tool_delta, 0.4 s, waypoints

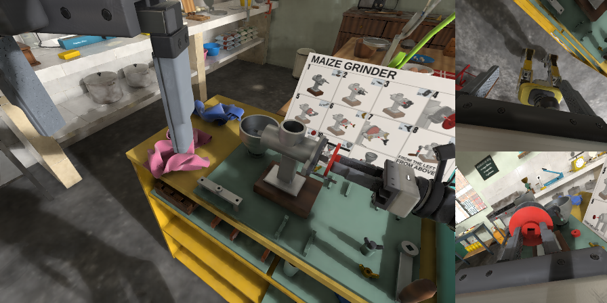R 226 309 303, -82 0 57, 56 24 79, 31. L -95 101 143, 0 100 0, 98 0 -18, 110. Base. Camera 470, 0 67 74, 100 0 0

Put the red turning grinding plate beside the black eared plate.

R502499509500500500469 L500500500 B500500500
